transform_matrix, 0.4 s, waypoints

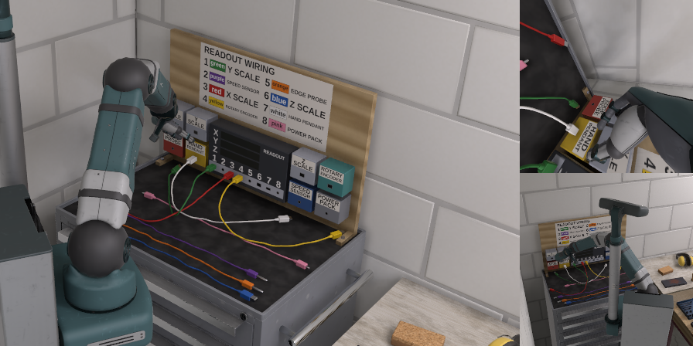R 450 598 149, 67 8 -74, -24 96 -12, 24, tips 12 3 125, 21 43 118, 5 40 64. Base. Camera -255 -1235 1118, 41 78 -48, 90 -43 6
matrix: -0.700 -0.243 0.671 0.450 -0.258 0.963 0.080 0.598 -0.666 -0.117 -0.737 0.149; gripper: 0.024; thumb: 0.012 0.003 0.125; index: 0.021 0.043 0.118; middle: 0.005 0.040 0.064
base: 0.000 0.000 0.000

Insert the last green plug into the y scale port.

matrix: -0.690 -0.274 0.670 0.416 -0.233 0.960 0.153 0.630 -0.686 -0.051 -0.726 0.109; gripper: 0.023
